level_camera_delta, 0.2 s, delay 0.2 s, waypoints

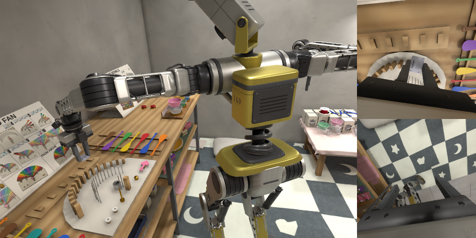R 579 386 1080, 0 100 1, 92 0 -39, 95. L -426 460 706, -1 100 0, 54 1 84, 30. Base. Camera 552, -4 43 90, 100 9 0

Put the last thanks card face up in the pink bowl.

R500500500 L559494586500524499496 B501500500
